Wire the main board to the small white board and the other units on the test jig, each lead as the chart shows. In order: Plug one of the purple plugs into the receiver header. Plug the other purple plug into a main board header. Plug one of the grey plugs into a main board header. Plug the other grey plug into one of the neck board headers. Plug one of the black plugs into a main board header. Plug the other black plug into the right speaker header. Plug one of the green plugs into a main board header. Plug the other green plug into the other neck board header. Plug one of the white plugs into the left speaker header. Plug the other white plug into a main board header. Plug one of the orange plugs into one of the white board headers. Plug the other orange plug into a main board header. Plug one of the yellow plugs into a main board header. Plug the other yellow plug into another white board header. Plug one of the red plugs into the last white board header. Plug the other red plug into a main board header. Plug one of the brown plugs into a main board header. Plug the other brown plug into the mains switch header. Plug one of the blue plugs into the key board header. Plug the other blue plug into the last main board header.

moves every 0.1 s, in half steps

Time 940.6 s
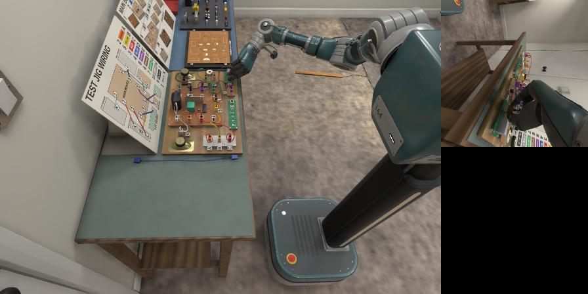C555 R514683468424565497499495400003t515534624i516559626m507545563r490543556l478542551e616644450

R501498497504498500500
hold
hold
hold
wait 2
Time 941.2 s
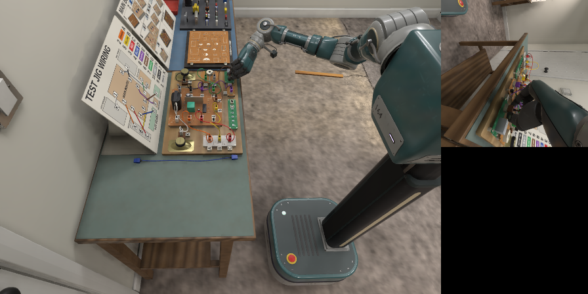C555 R514683468424565497500496400003t516534624i516559626m507545563r490543556l478542551e616644451

hold
hold
R503498498t504517495
R503496498
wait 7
Rt501509497i501491497
Rt499500500i500499500
Rt500499500i500501500
Rt501499500i500501500
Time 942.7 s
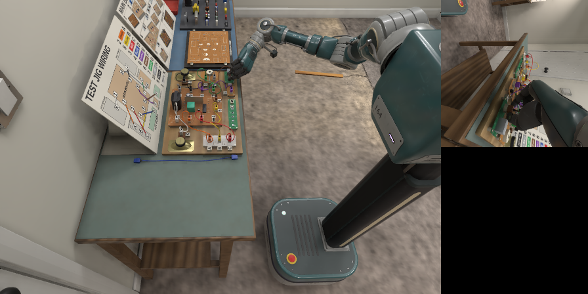C555 R514682468424565497500496400006t515532625i516561626m507545563r490543556l478542551e616644451

Rt501498500i500502500
Ri500502500
Rt500498500
Rt500499500
hold
hold
Rt500499500
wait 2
R501496497t500498500
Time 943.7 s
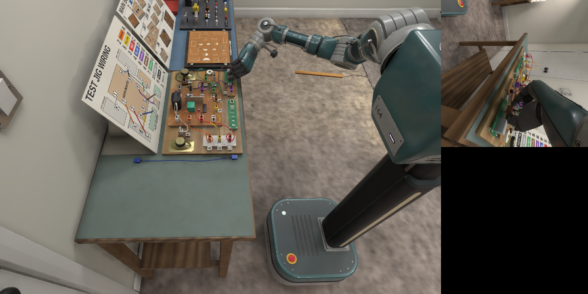C555 R514682467424565497500496400009t516531624i516563626m507545563r490543556l478542551e616644451

R503492498
R506488499t500499500
R508488498
R507488496t500501500m500498503r500500503l500499503
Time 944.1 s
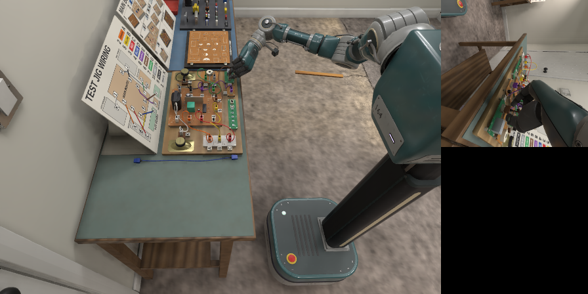C555 R515680467424565497500496400010t516529624i516563626m507545563r490543556l478542551e617643451

R507488496m500498505r500499504
R507488496t499501500i499500499m500499508r500498507l501498506
R505488497l500499503
R505490497502498499500m500500504r499500504
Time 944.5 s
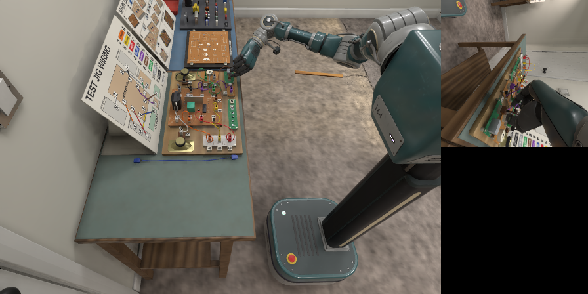C555 R516678467424565497500497400008t515530624i515563625m507543571r490540563l478540556e619643451

R507490496m500500502r500500502l500500502
R507488496m500500502r500500502
R506488494499500498500
R504490495t500499500m499501502r500500501l500500502
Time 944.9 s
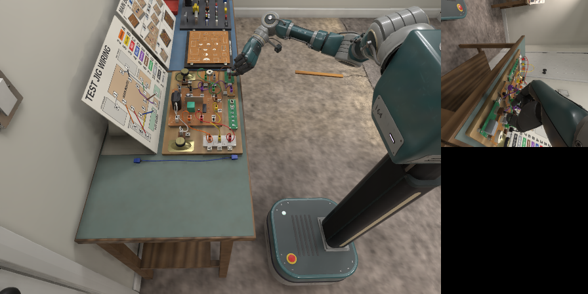C555 R517676466425566497501497400008t515530624i515563625m507543573r490541565l478540558e620642452

R504490495501500497500
R506488494l501500501
R508488493502500499500
R508490493501500497500
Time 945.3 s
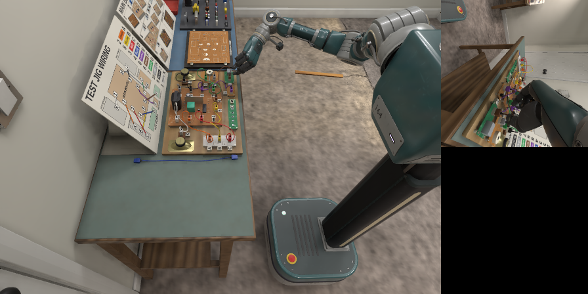C555 R519674466426567498501497400009t515529624i515563625m506544574r490541566l479540559e621641452

R505490493501500497500
R505490493501500497500i500501500
R505492493501500497500
R504490491501500497500
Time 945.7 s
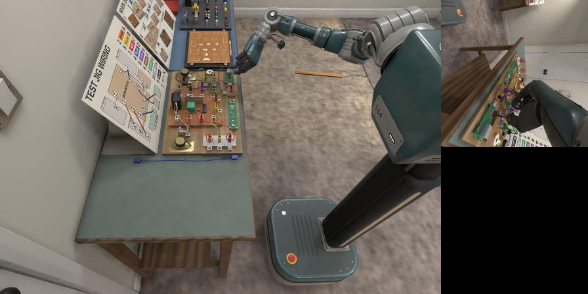C555 R519672464427569498501498400010t515529624i515564625m506544575r490541566l479540559e623640453

R506490490502500496500
R506490490502500496500
R504490491501498497500
R504490491500498496500
